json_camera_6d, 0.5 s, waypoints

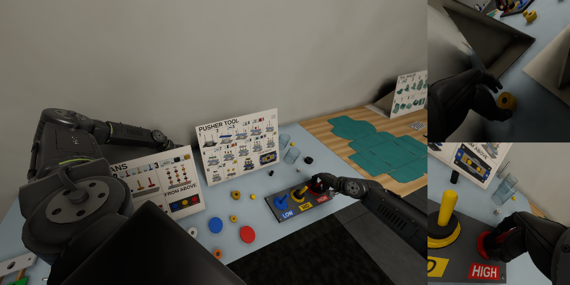R 475 204 657, 0 69 72, 0 -72 69, 33, tips 13 15 105, 20 62 105, 5 60 105, -8 36 47, -18 35 43. L -166 99 768, 0 69 72, -97 19 -18, 44, tips 13 -10 105, 20 -67 105, 5 -67 105, -8 -34 55, -18 -33 49. Base. Head 35 46. Camera 657, 0 -69 -72
{"right": {"position": [0.475, 0.204, 0.657], "rotation": [-1.000, -0.001, 0.004, 0.004, -0.721, 0.692], "gripper": 0.033, "thumb": [0.013, 0.015, 0.105], "index": [0.020, 0.062, 0.105], "middle": [0.005, 0.060, 0.105], "ring": [-0.008, 0.036, 0.047], "little": [-0.018, 0.035, 0.043]}, "left": {"position": [-0.166, 0.099, 0.768], "rotation": [0.260, 0.695, -0.670, -0.966, 0.189, -0.178], "gripper": 0.044, "thumb": [0.013, -0.010, 0.105], "index": [0.020, -0.067, 0.105], "middle": [0.005, -0.067, 0.105], "ring": [-0.008, -0.034, 0.055], "little": [-0.018, -0.033, 0.049]}, "base": [0.000, 0.000, 0.000], "head": [0.610, 0.804]}

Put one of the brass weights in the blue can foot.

{"right": {"position": [0.475, 0.178, 0.629], "rotation": [-1.000, -0.002, 0.003, 0.004, -0.722, 0.692], "gripper": 0.052, "thumb": [0.013, 0.006, 0.105], "index": [0.020, 0.071, 0.105], "middle": [0.005, 0.071, 0.105], "ring": [-0.008, 0.034, 0.049], "little": [-0.018, 0.034, 0.045]}, "left": {"position": [-0.166, 0.109, 0.778], "rotation": [0.261, 0.696, -0.669, -0.965, 0.190, -0.178], "gripper": 0.030, "thumb": [0.012, -0.015, 0.104], "index": [0.020, -0.058, 0.105], "middle": [0.005, -0.058, 0.105], "ring": [-0.008, -0.034, 0.055], "little": [-0.018, -0.033, 0.049]}, "base": [0.000, 0.000, 0.000], "head": [0.609, 0.804]}
